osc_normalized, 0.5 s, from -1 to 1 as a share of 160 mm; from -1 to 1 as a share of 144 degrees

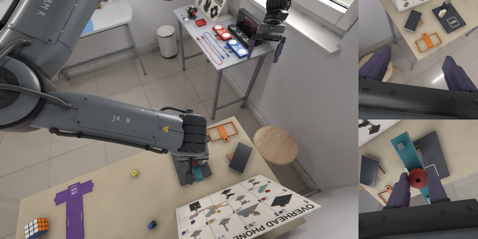R 314 -418 234, 0 1 -100, -82 -57 -1, 33. L 373 82 334, 15 -71 -69, -98 -21 0, 94. Base. Camera 407 -561 818, -34 39 -86, 85 51 -10

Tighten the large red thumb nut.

[0.001, -0.002, -0.007, 0.000, 0.001, -0.447, 1.00, 0.000, 0.000, 0.000, 0.000, 0.000, 0.000, -1.00, 0.000, 0.000, 0.000]
